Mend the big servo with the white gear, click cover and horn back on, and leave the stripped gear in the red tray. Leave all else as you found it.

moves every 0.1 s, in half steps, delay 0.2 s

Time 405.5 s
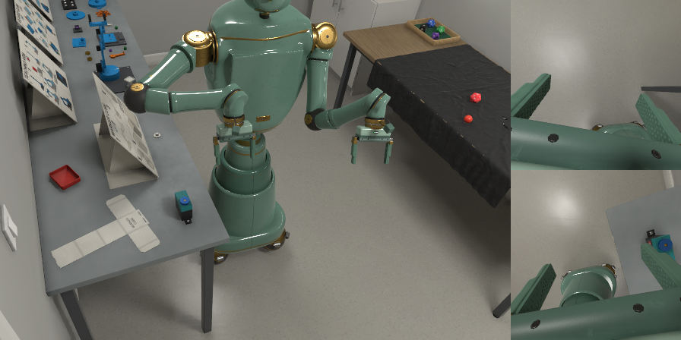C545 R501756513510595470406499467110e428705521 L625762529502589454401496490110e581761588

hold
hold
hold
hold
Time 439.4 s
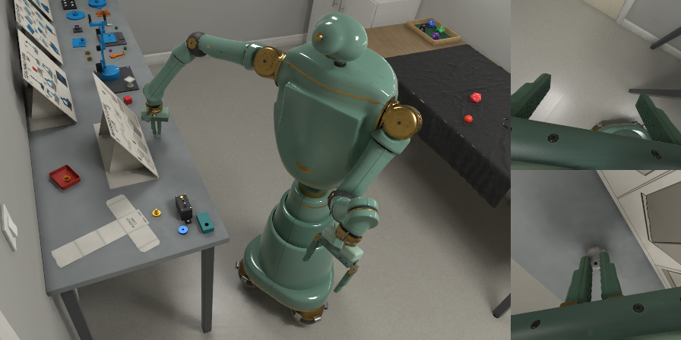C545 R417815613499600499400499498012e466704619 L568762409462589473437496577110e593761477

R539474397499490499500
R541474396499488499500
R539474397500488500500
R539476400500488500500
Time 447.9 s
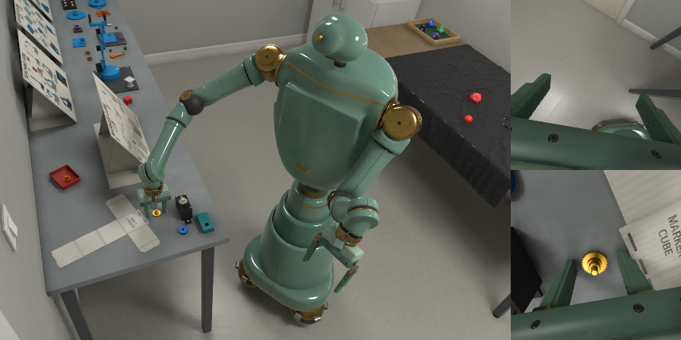C545 R431822506500600499408499461052e464736564 L568762409462589473437496577110e593762477

hold
R500498500
R501484501
R506466500
R524446500
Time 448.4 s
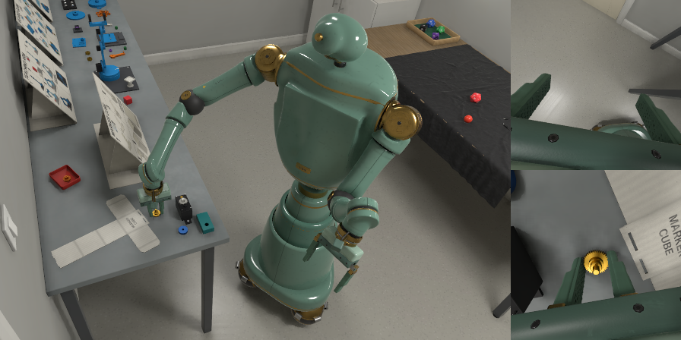C545 R431822506500600499408499461030e463735565 L568762409462589473437496577110e593762477

R545432500
R564432499
R575442497
R574460498
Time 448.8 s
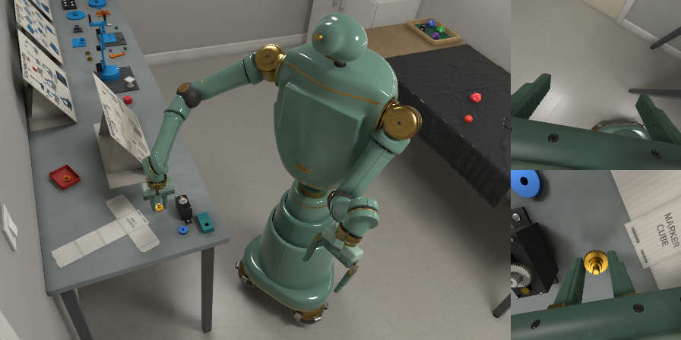C545 R438810506499600498408498461030e460729572 L568762409462589473437496577110e593762477

R571470501e492482510
R559482500
R547494501
R531504502
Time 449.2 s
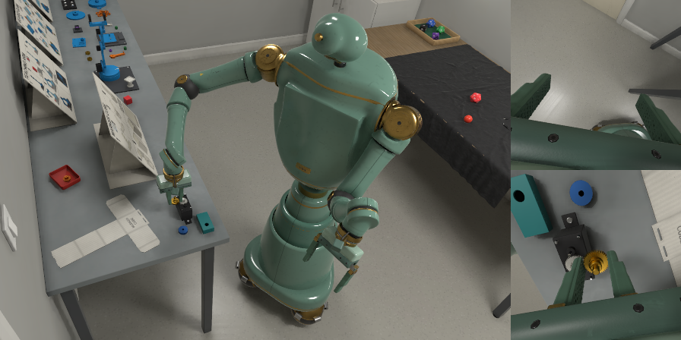C545 R453802505499600498408498461030e458726575 L568762409462589473437496577110e593762477

R517512501
R507510499
hold
hold
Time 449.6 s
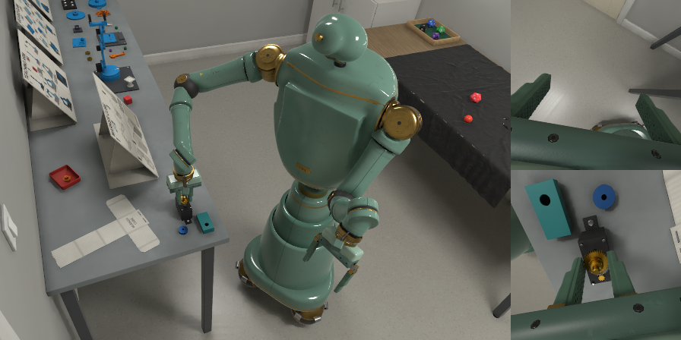C545 R458804506500600499408499461030e459727575 L568762409462589473437496577110e593762477

R501498501
R500498503
R498500504
R499504501
R499508501
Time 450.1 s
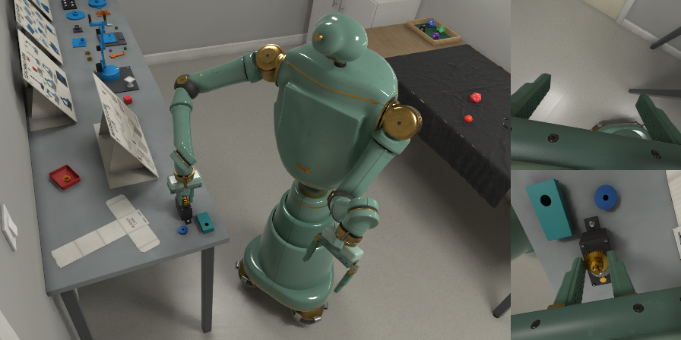C545 R458804506500600499408499461030e459727575 L568762409462589473437496577110e593762477

R500510500
R501510501
R501510501
R501510501
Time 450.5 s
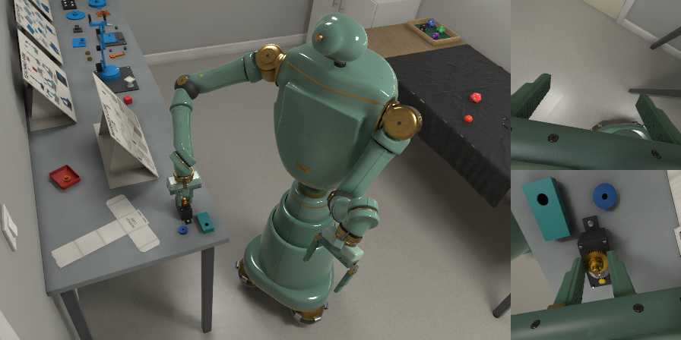C545 R458806506500600499408499461030e459728575 L568762409462589473437496577110e593762477

hold
hold
hold
hold
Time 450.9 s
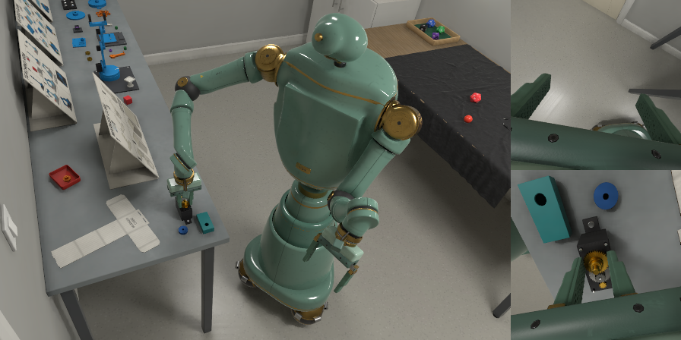C545 R458807506500600498408499461030e459729574 L568762409462589473437496577110e593762477

hold
R501498501
hold
hold
R501498501500500500515
R501498501500500500514
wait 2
R501492501
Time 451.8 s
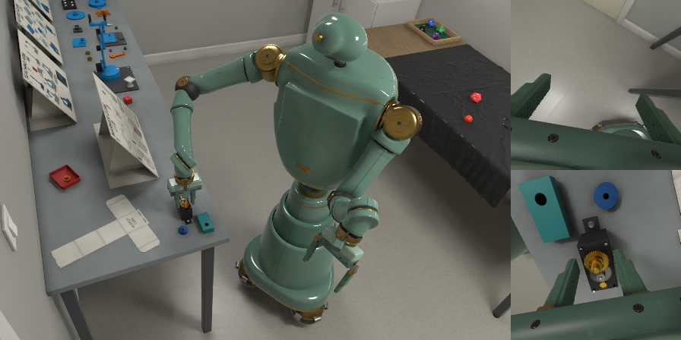C545 R458807506500600498408499461044e459729575 L568762409462589473437496577110e593762477

R503472500
R506458500500500500521
R507456502
R516468497
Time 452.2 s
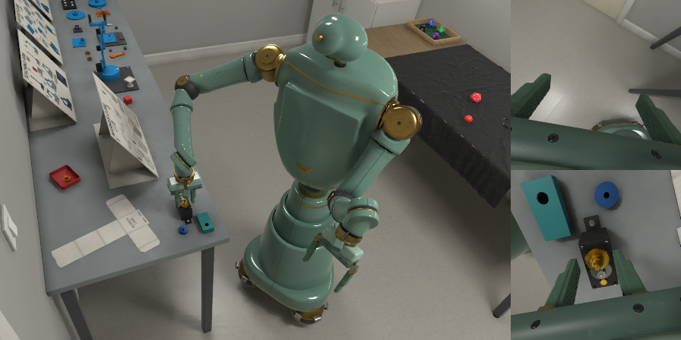C545 R459803506499600498408499461044e458726576 L568762409462589473437496577110e593762477

R535488482
R554514470
R564534464
R564546467
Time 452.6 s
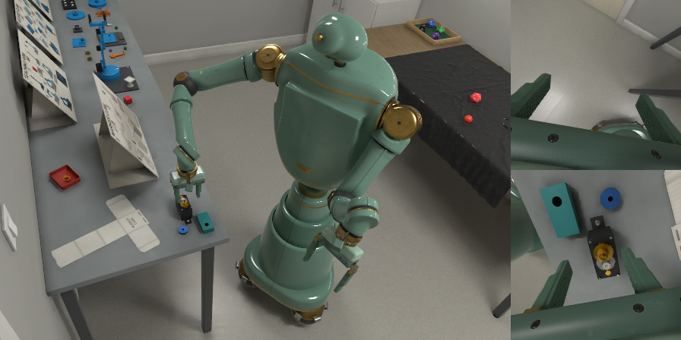C545 R464799504500600498408499461065e459727572 L568762409462589473437496577110e593762477

R552548474
R535542482
R520534493500498500500
R509522498
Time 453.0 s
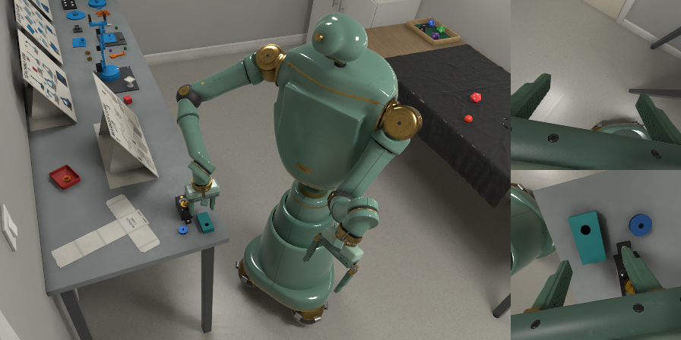C545 R476808497500600499408499461065e463734564 L568762409462589473437496577110e593762477

hold
hold
hold
R497512500
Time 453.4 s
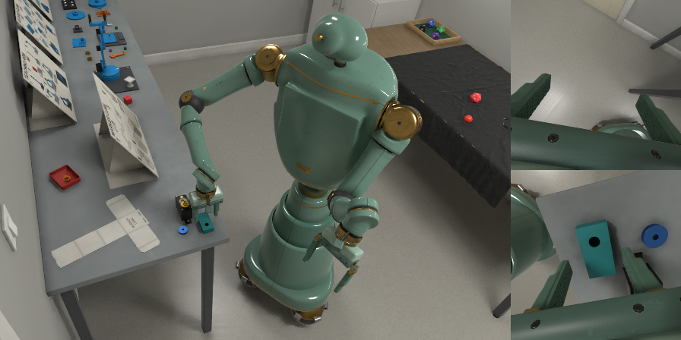C545 R478813497500600499408499460065e464736563 L568762409462589473437496577110e593762477

R494526500500502500500
R496532498
R499528499
R499524501
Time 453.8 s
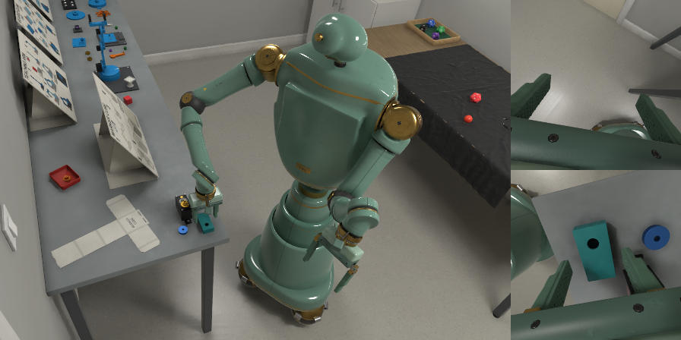C545 R477816496500600499408499461065e465738562 L568762409462589473437496577110e593762477

R499516501
hold
R501502501
R501500501499500501460
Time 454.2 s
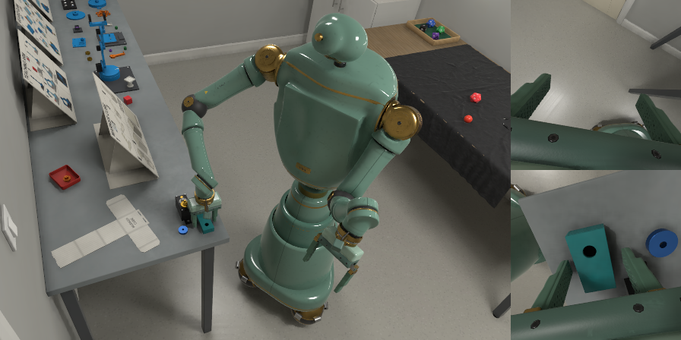C545 R476821496500600499408499461065e466739562 L568762409462589473437496577110e593762477

R501500501500500500460
R500498500500500500460
R500500500500500500490
R500496500500500500490
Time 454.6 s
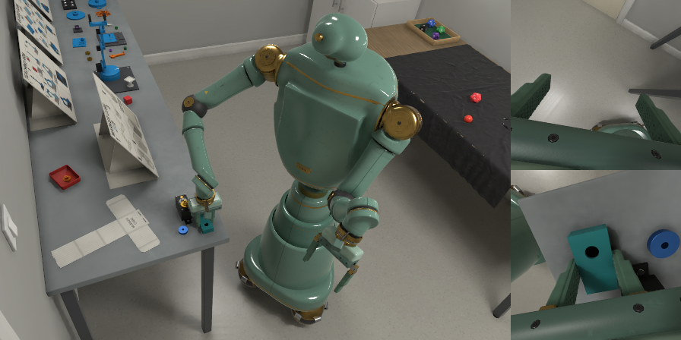C545 R477821497500600499408499461041e466739562 L568762409462589473437496577110e593762477

R499478501500500500490
R497456503
R493434507
R482418513
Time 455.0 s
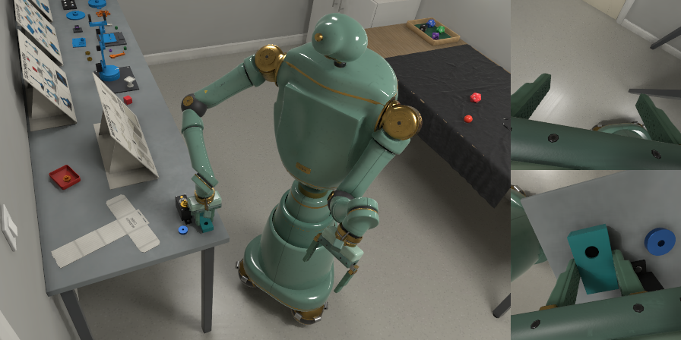C545 R476815497499600498408499461041e465737563 L568762409462589473437496577110e593762477

R465412524
R449420533
R438442539
R438464542
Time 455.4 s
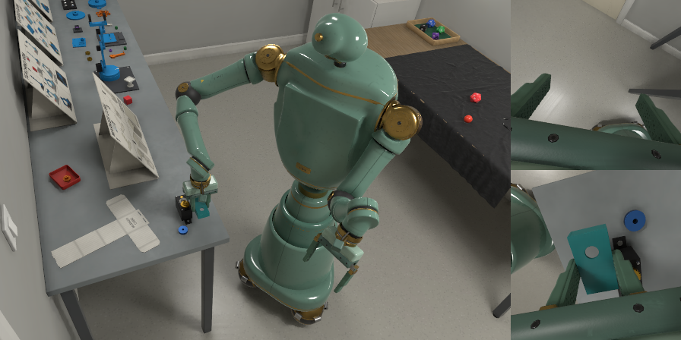C545 R469799501499600498408499461041e459727570 L568762409462589473437496577110e593762477

R444490540
R456512532
R475530520
R488538508
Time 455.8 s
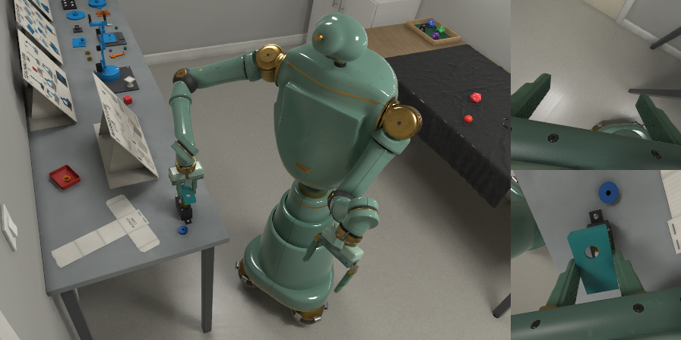C545 R458796509500600499408499461041e457723579 L568762409462589473437496577110e593762477

R497532503
R500520500
R501510499
R500502500
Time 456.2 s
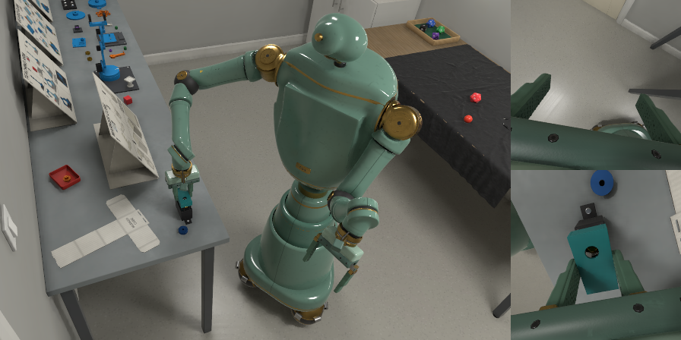C545 R456803510500600499408499461041e458726579 L568762409462589473437496577110e593762477

hold
hold
R501502501
R501504501
R500508500
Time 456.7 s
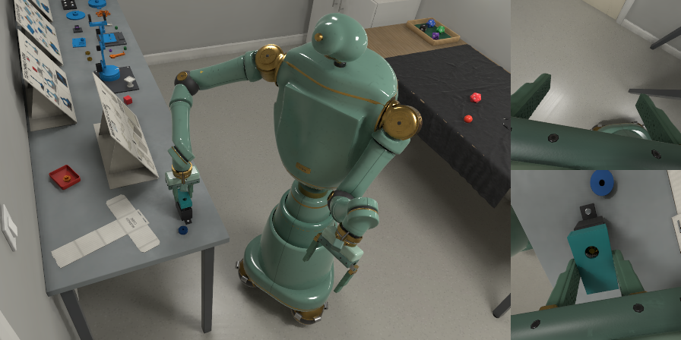C545 R456803510500600499408499461041e458726579 L568762409462589473437496577110e593762477

R500512500
R501514501
R501514501
R500514500
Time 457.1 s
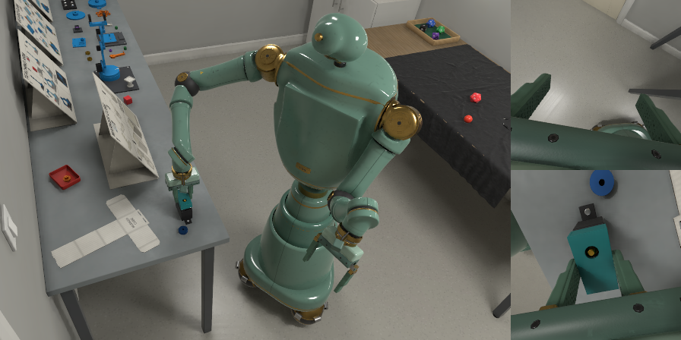C545 R456806510500600499408499461041e459728579 L568762409462589473437496577110e593762477

R500512500
R501508499
hold
R501502499
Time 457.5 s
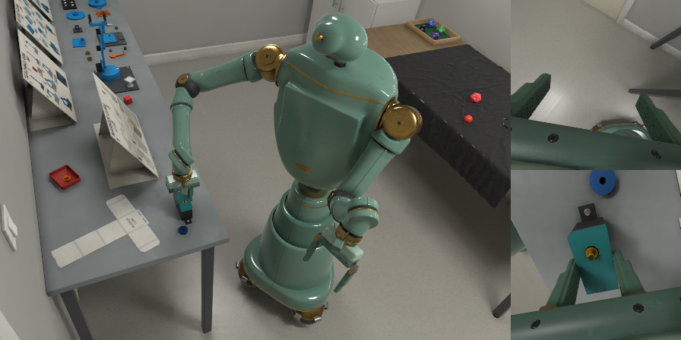C545 R456808510499600499408499461041e459728578 L568762409462589473437496577110e593762477

R501498499
R501496499
R501494499
hold
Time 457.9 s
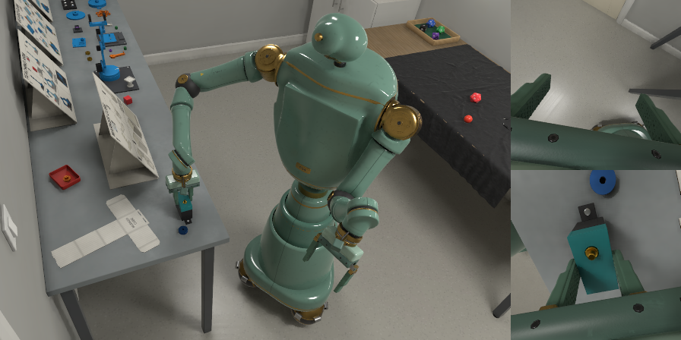C545 R456808510499600499408499461041e459728578 L568762409462589473437496577110e593762477

hold
R500498500
hold
hold
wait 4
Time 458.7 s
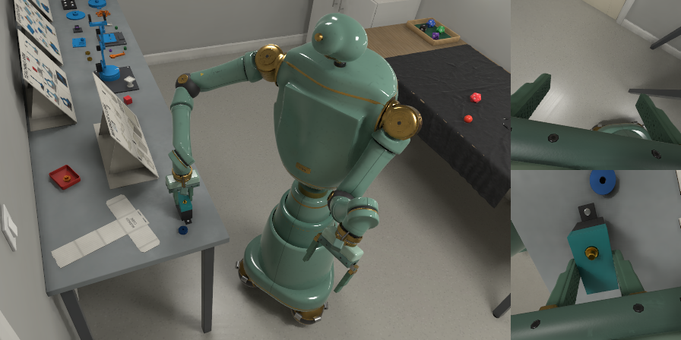C545 R456808510499600499408499461041e459728578 L568762409462589473437496577110e593762477

hold
R500500500500500500515
R500500500500500500514
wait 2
R501494501
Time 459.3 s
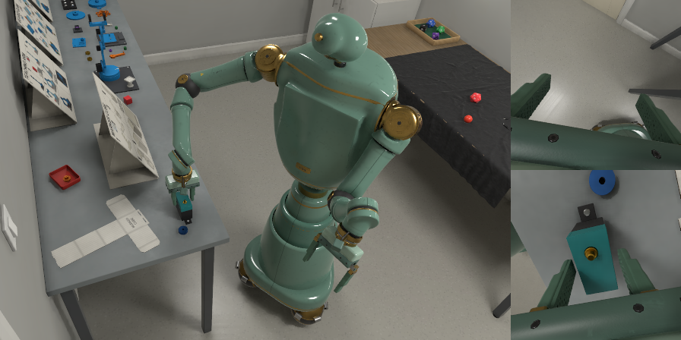C545 R456808510499600499408499461055e459728578 L568762409462589473437496577110e593762477

R503476500
R503458497
R502456485
R503468468
R506492438
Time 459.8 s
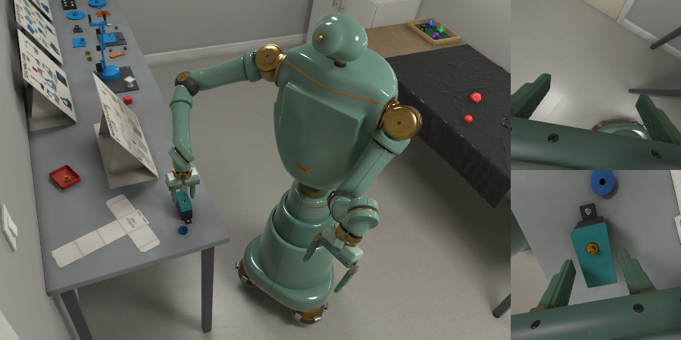C545 R456801509499600499408499461055e458726579 L568762409462589473437496577110e593762477

R507520418
R507538418
R506548432
R505552455
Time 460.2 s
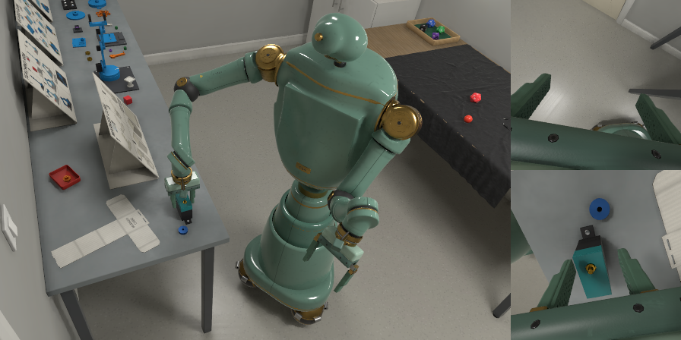C545 R457803496500600499408500461055e461730564 L568762409462589473437496577110e593762477

R503550473
R501540489
R500526497
R500512503
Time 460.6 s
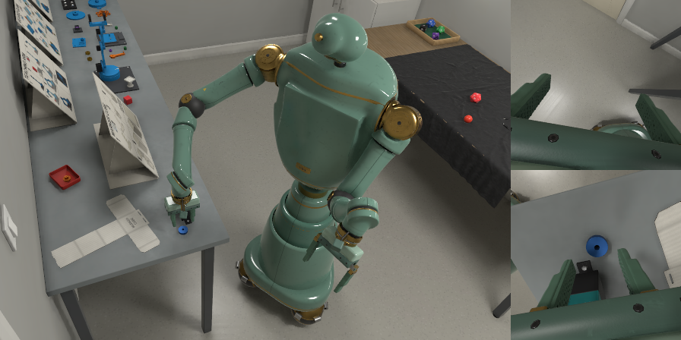C545 R458813487500600499408500461055e466736555 L568762409462589473437496577110e593762477

hold
hold
R500502500
R499512501
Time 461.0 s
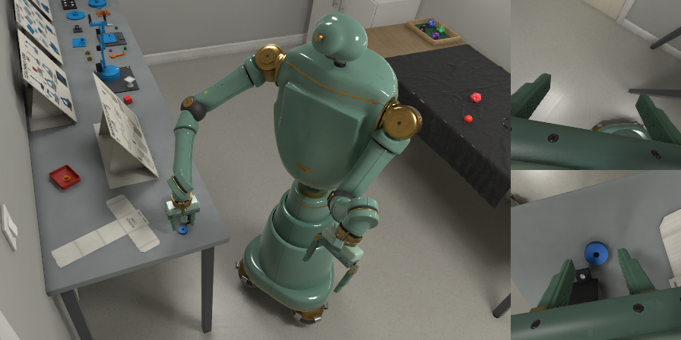C545 R458816487500600499408499461055e466736555 L568762409462589473437496577110e593762477

R499520501
R500524503
R500522503
R500518503
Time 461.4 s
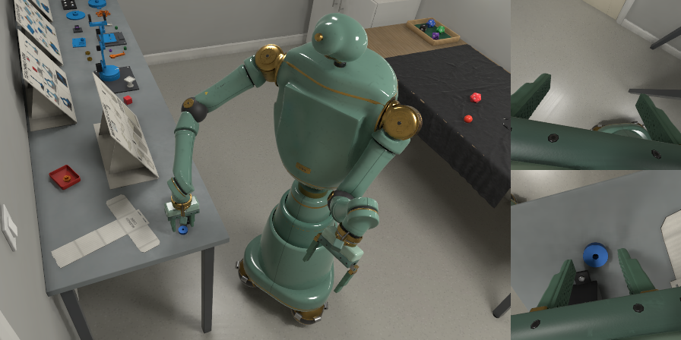C545 R458819487500600499408499461055e468738555 L568762409462589473437496577110e593762477

R500510500
R500504500
hold
R500500500
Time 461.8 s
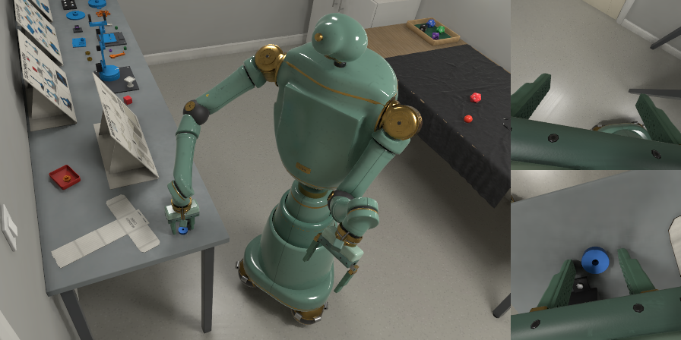C545 R458822488500600499408499461055e469739554 L568762409462589473437496577110e593762477

R500500500500500500460
R500500500500500500460
R500498500500500500460
R500498500500500500467
R501496501
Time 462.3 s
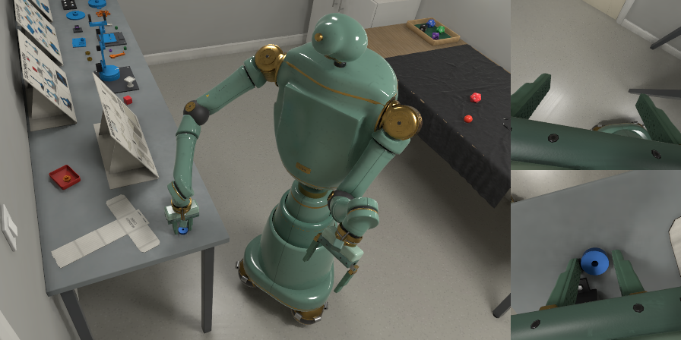C545 R458822488500600499408499461033e469739554 L568762409462589473437496577110e593762477

R501480501
R501462501
R500440508
R497426521
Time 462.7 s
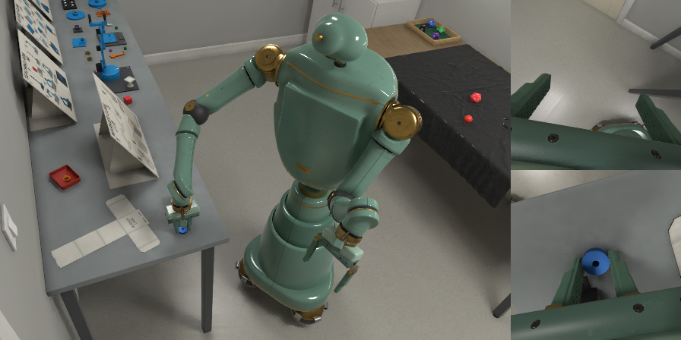C545 R458819488499600499408499461033e467738555 L568762409462589473437496577110e593762477

R500420535
R502430547
R502446552
R502464552
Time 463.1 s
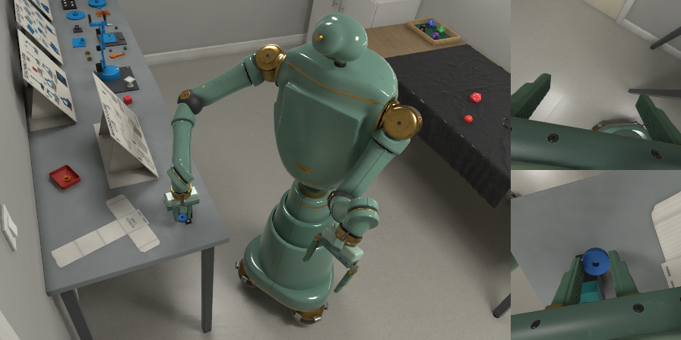C545 R458804493499600498408498461033e461730565 L568762409462589473437496577110e593762477

R503482548
R505494541
R504506529
R502510514
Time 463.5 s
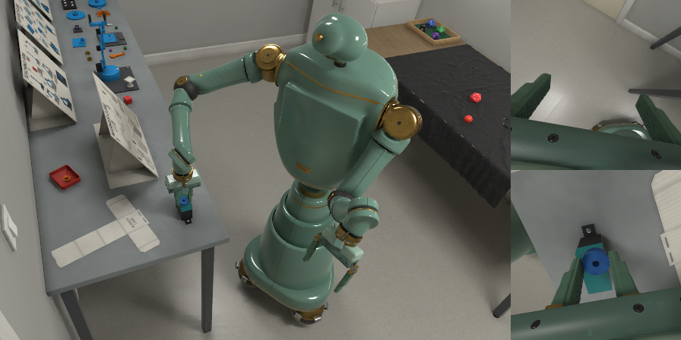C545 R458798503499600498408499461033e458726575 L568762409462589473437496577110e593762477

R500508506
hold
hold
hold
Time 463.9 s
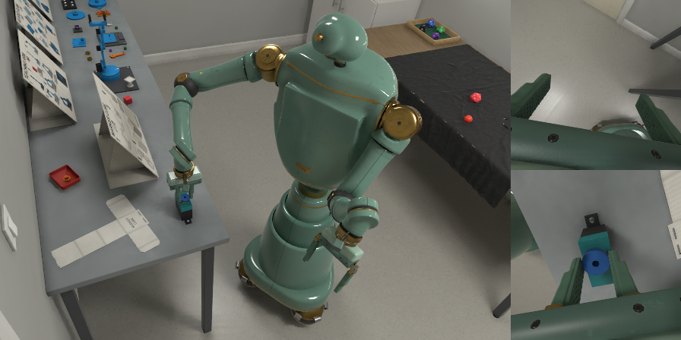C545 R458800506500600499408499461033e458726576 L568762409462589473437496577110e593762477

hold
R500500500
R500504500
R501508501
R501510501
R500510500
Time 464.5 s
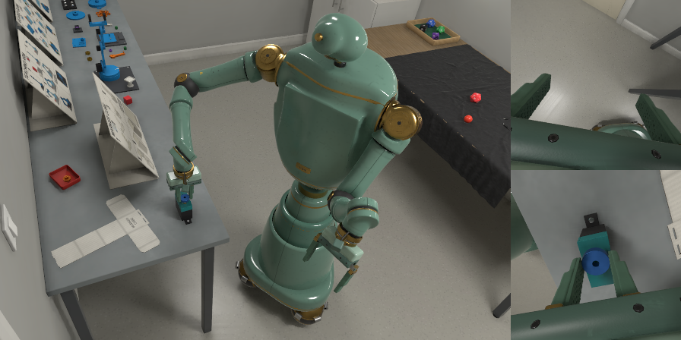C545 R458801506500600499408499461033e458727576 L568762409462589473437496577110e593762477

R500508500
R501508501
R501508501
R499510501
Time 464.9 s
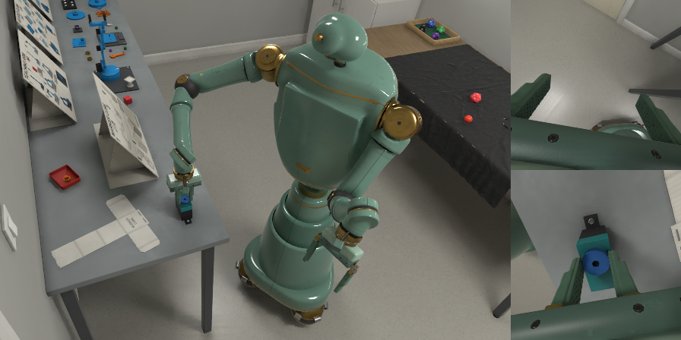C545 R458803506500600499408499461033e459728576 L568762409462589473437496577110e593762477

hold
R500500500
hold
hold
